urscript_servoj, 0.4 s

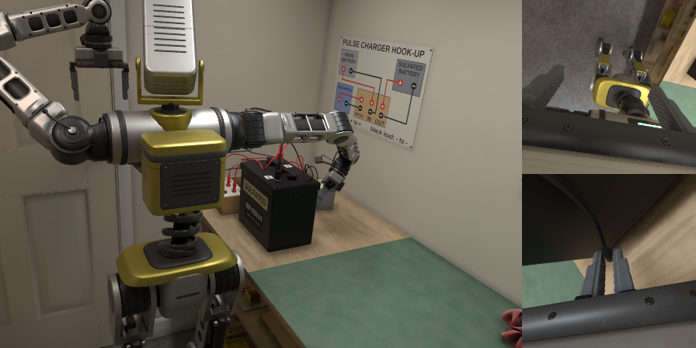R joints 68 91 -113 53 -37 89 69, 196 -584 123, -6 62 -78, 81 -43 -40, 12. L joints 141 41 -83 117 144 -105 86, 231 131 517, 0 0 -100, 0 -100 0, 110. Torso joints 479. Base. Camera -958 283 754, 82 -45 -35, -45 -89 7
servoj([1.1807, 1.5873, -1.9758, 0.9222, -0.6389, 1.5459, 1.2112]) # right
rq_move(228) # right
servoj([2.4576, 0.7207, -1.4566, 2.0429, 2.5127, -1.8257, 1.4941]) # left
rq_move(0) # left
set_torso([0.479])
set_base([0.000, 0.000, 0.0000])

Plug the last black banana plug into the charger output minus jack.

servoj([1.2294, 1.5875, -1.8907, 0.9065, -0.5665, 1.5496, 1.0435]) # right
rq_move(254) # right
set_base([0.000, 0.000, -0.0001])
